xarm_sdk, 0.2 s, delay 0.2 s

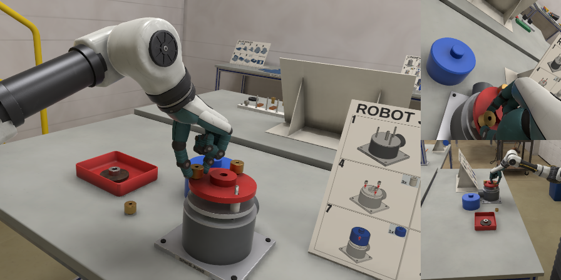R 494 -587 152, 0 0 -100, 97 -26 0, 9, tips 14 31 123, 15 66 125, 6 44 63, -10 42 56, -22 42 51. Base. Camera 80 -902 387, 77 54 -33, 60 -80 8
arm.set_servo_cartesian([493.8, -586.7, 151.8, -180.0, -0.1, 74.8])
arm.set_gripper_position(84)
arm.move_thumb(13.8, 30.6, 123.3)
arm.move_index(15.2, 65.6, 125.3)
arm.move_middle(6.4, 44.4, 63.1)
arm.move_ring(-10.0, 42.2, 56.3)
arm.move_little(-21.9, 41.9, 51.2)
base.move(0.0, 0.0, 0.0)

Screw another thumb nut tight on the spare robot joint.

arm.set_servo_cartesian([494.3, -586.9, 153.0, -180.0, 0.0, 74.8])
arm.set_gripper_position(126)
arm.move_thumb(13.7, 28.0, 123.3)
arm.move_index(15.2, 68.1, 125.3)
arm.move_middle(6.4, 44.5, 63.1)
arm.move_ring(-10.2, 41.6, 56.3)
arm.move_little(-21.6, 41.9, 51.1)
